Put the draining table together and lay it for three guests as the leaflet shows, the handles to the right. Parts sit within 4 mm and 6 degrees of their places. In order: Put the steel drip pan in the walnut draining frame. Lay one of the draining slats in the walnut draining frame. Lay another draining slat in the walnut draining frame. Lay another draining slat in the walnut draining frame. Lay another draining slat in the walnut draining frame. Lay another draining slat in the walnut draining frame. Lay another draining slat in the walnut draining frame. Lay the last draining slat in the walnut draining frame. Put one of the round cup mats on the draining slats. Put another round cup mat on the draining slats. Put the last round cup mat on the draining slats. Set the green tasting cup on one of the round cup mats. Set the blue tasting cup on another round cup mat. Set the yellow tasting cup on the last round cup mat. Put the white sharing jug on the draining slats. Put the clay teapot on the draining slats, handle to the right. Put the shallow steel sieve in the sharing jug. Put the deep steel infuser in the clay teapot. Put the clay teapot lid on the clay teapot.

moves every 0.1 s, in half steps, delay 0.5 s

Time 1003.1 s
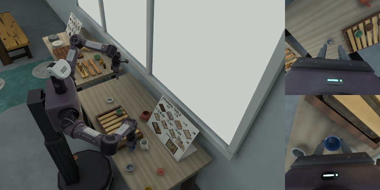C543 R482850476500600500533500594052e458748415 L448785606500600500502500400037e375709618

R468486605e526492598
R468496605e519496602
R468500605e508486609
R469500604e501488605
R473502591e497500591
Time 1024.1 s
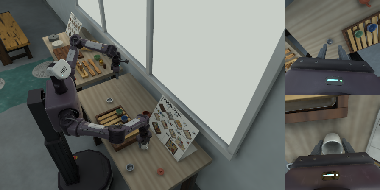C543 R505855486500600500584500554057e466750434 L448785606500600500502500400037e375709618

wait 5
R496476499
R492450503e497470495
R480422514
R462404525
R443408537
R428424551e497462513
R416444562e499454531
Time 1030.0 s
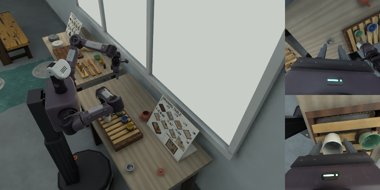C543 R428842543500600500585500553073e460742484 L449785606500600500502500400037e375709618

R557428427500500500500e496450403 L586544430500500484540
R561436423e483446402 L587546432500500484540e576540474
R560442420e477456402 L585552434499500483500
R562446418e474470402 L580556437499500483500
R566450417e465468410 L578560439500500484500
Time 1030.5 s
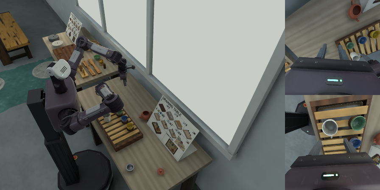C543 R435823535500600500585500553073e461726471 L465792593509600500502500400039e388710614

R567452415e463474419 L576566442502500486500
R567454415e467488425 L569576446501500487500
R566460414e462488437 L561584452501500487500
R567462415e459484450 L546582466499502489500
R569460417e468490458 L530574478499500492500
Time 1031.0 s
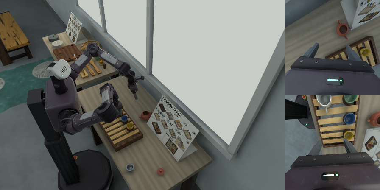C543 R454805512500600501585500553073e456714442 L492808574524597501502500400094e408718605

R567462415e477498466 L515558492
R566466417e482500476 L505540497
R559470424 L500524500
R551476436 L499514501
R537486455
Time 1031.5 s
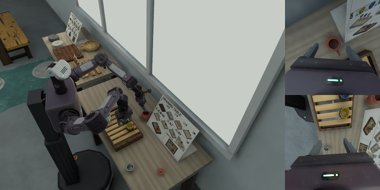C543 R473793488500600501585500553073e445709421 L508830561533594501501500400094e423732593

R521494473
R509498490
R501498499
R497498500499500499500
hold
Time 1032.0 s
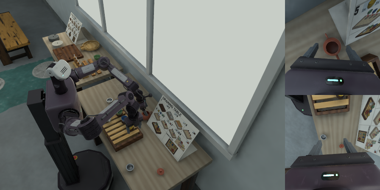C543 R490785467500600501585500553073e439709413 L510839560534594501502501400094e426739590

hold
hold
R496498504
R495498506
R496498504
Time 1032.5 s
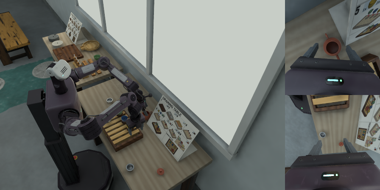C543 R492785465500600500585500553073e439709412 L510839560534594501502501400094e426739590

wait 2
L494516500
L493536499
L494548500
L497548500
L496546502
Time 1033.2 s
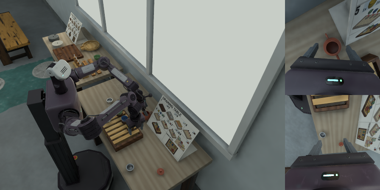C543 R492785465500600500585500553073e439709413 L510839560534594501502501400094e426739590

L497540500
L497530500e503534500
L496520502e500532506
L496510504e501518499
L497504500
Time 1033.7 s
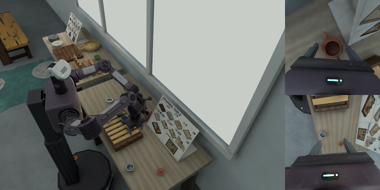C543 R492785465500600500585500553073e439709413 L510847560534594501502501400094e428745589

hold
hold
L496498502499502499482
hold
L497498503500500500500
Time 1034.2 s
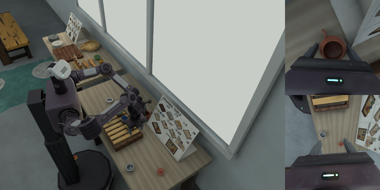C543 R492785465500600500585500553073e439709413 L509856560534594501502501400094e428752589

hold
hold
hold
hold
hold
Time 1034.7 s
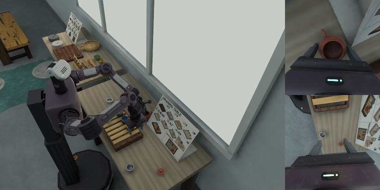C543 R492785465500600500585500553073e439709413 L509856560535594500501500400094e428752590

L496476499
L493450496500502500500
L485420487501510499500
L472404475500522500500
L453404456500536500500
L437418439500548500500
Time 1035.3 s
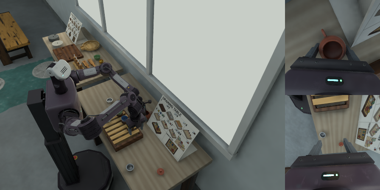C543 R492785465500600500585500553073e439709413 L510856560535594501501500400085e428752590

L427442425500556500500
L420460418499562501500e485462505
L417476416499566501500e490470499
L414488416500566500500e495480493
L413498417500566500500e502488486
